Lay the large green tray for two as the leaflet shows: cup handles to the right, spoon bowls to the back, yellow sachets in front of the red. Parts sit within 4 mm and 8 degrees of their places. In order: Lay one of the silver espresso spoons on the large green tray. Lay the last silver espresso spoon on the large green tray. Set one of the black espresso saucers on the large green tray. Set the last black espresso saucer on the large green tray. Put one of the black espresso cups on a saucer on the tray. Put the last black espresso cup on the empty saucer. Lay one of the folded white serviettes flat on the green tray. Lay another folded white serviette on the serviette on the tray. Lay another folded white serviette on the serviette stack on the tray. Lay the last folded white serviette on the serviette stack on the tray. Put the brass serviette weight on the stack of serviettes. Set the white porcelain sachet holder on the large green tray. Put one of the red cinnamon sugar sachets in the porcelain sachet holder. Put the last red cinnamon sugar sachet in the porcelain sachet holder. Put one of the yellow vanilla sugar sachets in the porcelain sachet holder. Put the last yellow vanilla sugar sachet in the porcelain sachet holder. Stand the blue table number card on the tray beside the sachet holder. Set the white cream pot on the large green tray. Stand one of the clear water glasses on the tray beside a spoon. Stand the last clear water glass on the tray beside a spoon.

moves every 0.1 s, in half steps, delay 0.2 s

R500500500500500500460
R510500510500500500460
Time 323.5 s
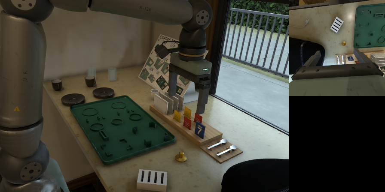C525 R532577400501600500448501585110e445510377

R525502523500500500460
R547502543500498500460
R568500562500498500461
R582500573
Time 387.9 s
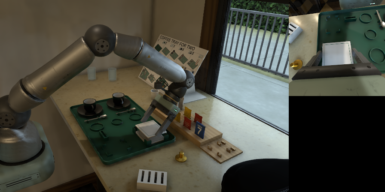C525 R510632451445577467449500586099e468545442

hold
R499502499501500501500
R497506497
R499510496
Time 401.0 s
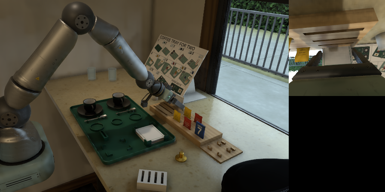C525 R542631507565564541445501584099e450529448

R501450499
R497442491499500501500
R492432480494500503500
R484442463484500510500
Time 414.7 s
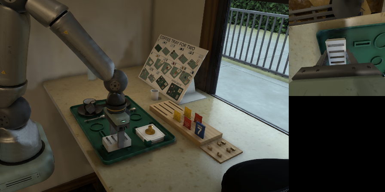C525 R480634429501600499449501586056e416511427

hold
R500500500
hold
R501502501
R503504503500498503500
R501508501
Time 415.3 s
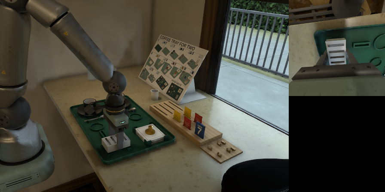C525 R480635430501600500449501586056e417511427

R501510499500500500500
R500512500
R500512500
R500508500
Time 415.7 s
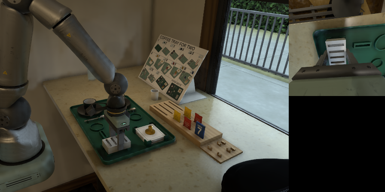C525 R480636430500600500448500586056e419512427

hold
hold
R500500500500500500514
R500500500500500500512
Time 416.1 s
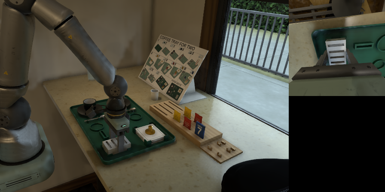C525 R480638430500600500449501586056e420512427

hold
hold
R500490500
R500470500
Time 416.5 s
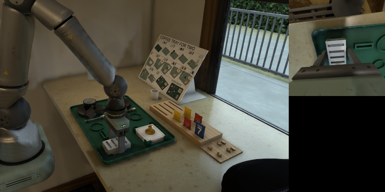C525 R480638430500600500449501586068e420512427

R506450503
R513436507
R534434515
R562440526
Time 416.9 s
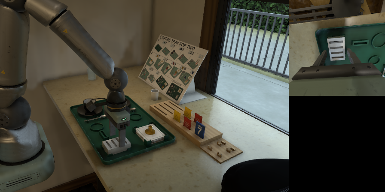C525 R481630430501600500449501586068e415511427

R587456538500498500486
R601474547e578522497
R607490550500498500500
R610502547500498500500
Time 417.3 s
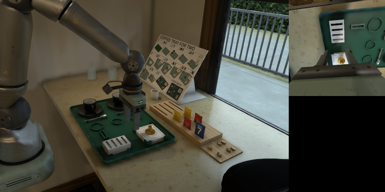C525 R496618437501600499448501585054e418511428

R608506548500498500500
R605504548501498499500
R605504548501498499500
R607508547500496497500
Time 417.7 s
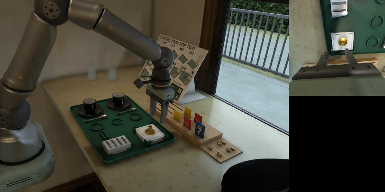C525 R523618449500600500447500585054e443522430

R598510544
R583510537
R559512523
R532518513
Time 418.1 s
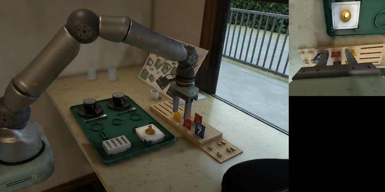C525 R544620459500600500445500584054e461536435

R513514504
hold
R500502500
hold
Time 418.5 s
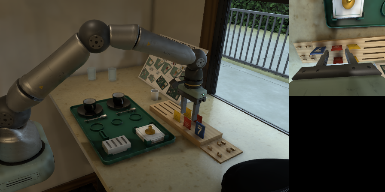C525 R549623461501600500445501584054e465541437

hold
R499504501
R497510500
R500524500
R501534499
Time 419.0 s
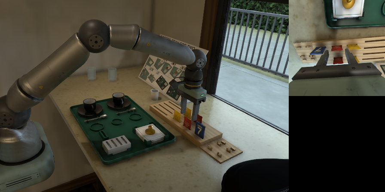C525 R549623461501600500445501584054e465541437

R500526500
R499512499500500500483
R499506499
hold
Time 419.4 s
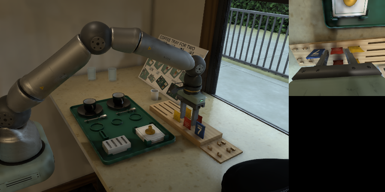C525 R549628461501600500445501584054e466542437

hold
R500500500
R500486500500500500493
R499468501500500500504
R496456501
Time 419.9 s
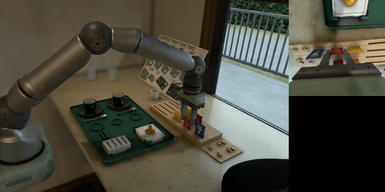C525 R549629460501600500445501584041e466542437

R493454498
R472452488
R445452475
R417462466
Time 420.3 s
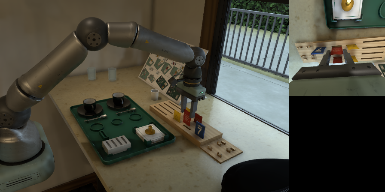C525 R546618460501600500445501584041e461536436

R402478462500502503500
R397490457500504503500
R397496452
R396498450500502500500
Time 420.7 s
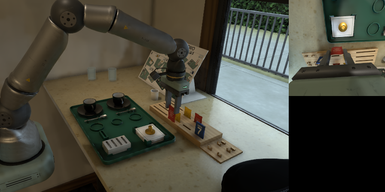C525 R525612451501600500446501584041e443522431

R393500450
R393506450499502501500
R399514453500504503500
R414528461
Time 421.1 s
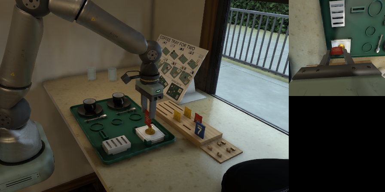C525 R502613440501600500447501585041e422512428

R434536472
R461536485
R483528494
R496516499
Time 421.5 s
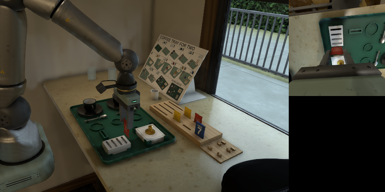C525 R487619434501600500449500586041e412510428

hold
hold
hold
R501500501499502499500
R501504501
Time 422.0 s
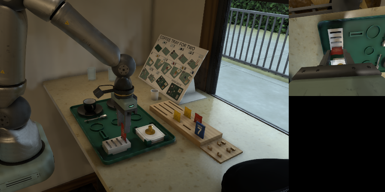C525 R486622434500600500448500586041e413510428

R501508501
R501510501
R500510500
R500510500
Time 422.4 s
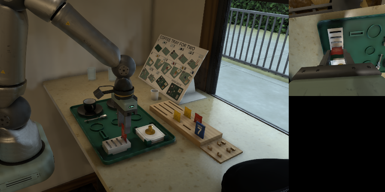C525 R487623434501600499449501586041e414510428

R500510500
R500512500
R500512500
R500510500
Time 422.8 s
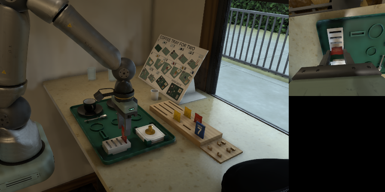C525 R487625434501600499449501586041e416511428

R500510500
R500512500
R500510500
R500500500
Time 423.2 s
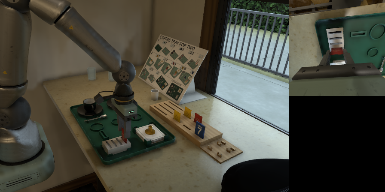C525 R487627434501600499449501586041e417511428

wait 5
R501502499
R501504499
hold
R501504499500500500515
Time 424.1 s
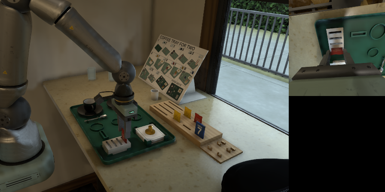C525 R487627434501600499449501586041e417511428

R501504499500500500511
hold
hold
R500496500
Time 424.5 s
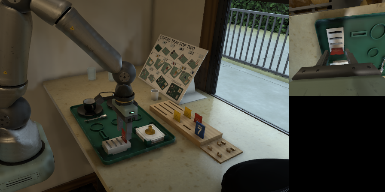C525 R487628434500600500449501586052e418511427

R500480500
R503462500
R511460503
R527466510
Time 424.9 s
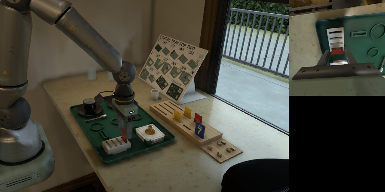C525 R487625434501600499449501586052e415511428

R556476526500498500500
R583484539500498500505
R604492550500498500500
R612494553
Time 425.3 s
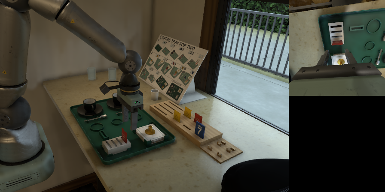C525 R494618437501600499449501586052e418511428

R614498557501498499497
R612500555
R610504553500498500500
R610506550499496499500
